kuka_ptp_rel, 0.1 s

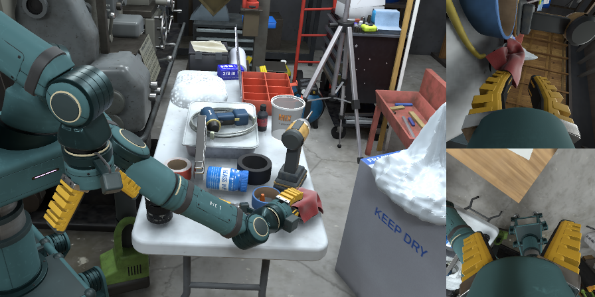R joints -32 43 -11 86 -13 60 30, 571 18 325, 0 0 -100, 0 -100 0, 87. L joints -4 102 -75 64 -34 45 44, 577 558 70, -11 98 -15, -2 15 99, 29. Torso joints 105. Camera 1095 -239 772, -60 62 -51, 70 72 4

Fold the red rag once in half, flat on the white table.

L: PTP_REL {A1 0.15, A2 0.15, A3 0.11, A4 -0.27, A5 -0.02, A6 0.17, A7 -0.13}
L: GRIP(10.3)
